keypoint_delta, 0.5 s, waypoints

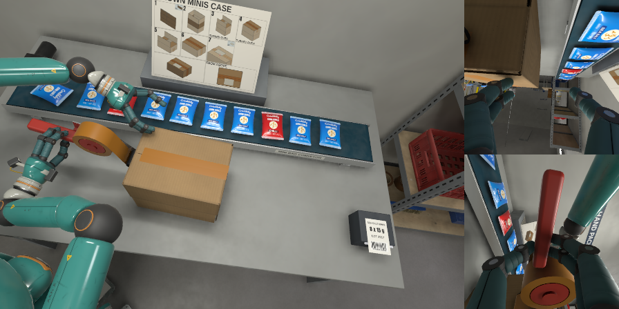R -411 732 411, 29 -3 96, -3 -100 -3, 16, tips 0 -17 145, 12 18 146, -12 14 145. L -159 731 503, 83 51 -23, 25 3 97, 90, tips 0 54 146, 12 -52 147, -12 -53 147. Base. Camera 1745, 10 88 46, 99 -11 0

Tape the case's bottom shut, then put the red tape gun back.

R508509500501483499501513499t500528484i500474488m500481491 L502511499496503498498508506t500501500i500504501m500500499 B500500500
